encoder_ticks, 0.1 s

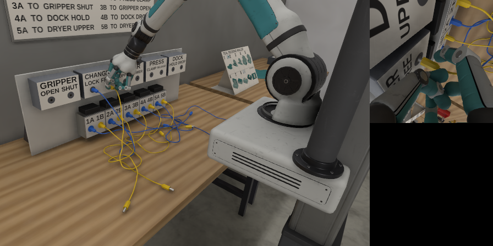R joints 4 37 95 -142 -30 7, 733 28 232, 40 28 -87, -73 67 -12, 35, tips 0 28 99, 20 -7 146, 16 22 108, -13 16 147, 15 4 119. Torso joints 784. Base. Camera -81 675 593, 51 -74 -45, -80 -60 9
2097,2466,3126,428,1703,2123,35,0,28,99,20,-7,146,16,22,108,-13,16,147,15,4,119,784,0,0,2048

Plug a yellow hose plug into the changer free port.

2097,2434,3202,558,1774,1984,35,0,28,100,19,-7,146,16,22,108,-13,17,146,16,6,116,784,0,0,2048
